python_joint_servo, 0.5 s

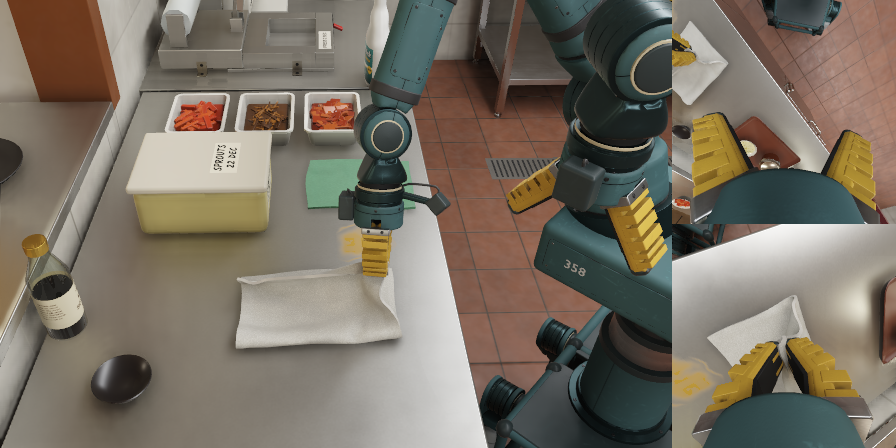R joints 29 17 1 130 9 17 18, 430 -316 91, 28 24 -93, 78 50 37, 2. L joints -38 26 -1 93 -16 74 43, 462 -46 335, 0 0 -100, 0 100 0, 87. Torso joints 111. Camera 965 105 752, -55 -52 -65, -69 73 0
right.servo_j([0.504, 0.293, 0.019, 2.264, 0.158, 0.297, 0.306])
right.gripper.move(0.002)
left.servo_j([-0.663, 0.456, -0.018, 1.623, -0.280, 1.290, 0.756])
left.gripper.move(0.087)
torso.move(0.111)

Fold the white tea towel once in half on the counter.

right.servo_j([1.004, 0.415, 0.349, 2.299, 0.433, 0.259, -0.442])
right.gripper.move(0.003)
left.servo_j([-0.662, 0.455, -0.018, 1.624, -0.280, 1.289, 0.754])
